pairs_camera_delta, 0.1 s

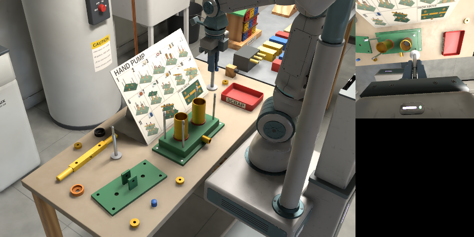R 121 -178 1359, 0 79 62, 59 -50 63, 12. Base. Camera 965, 0 -79 -61

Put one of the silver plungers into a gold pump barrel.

position x=-37 y=+15 z=-3 rotation rx=-0.1 ry=-0.2 rz=+0.2 grip=-3 | base forward=+0 left=+0 turn_left=+0.0
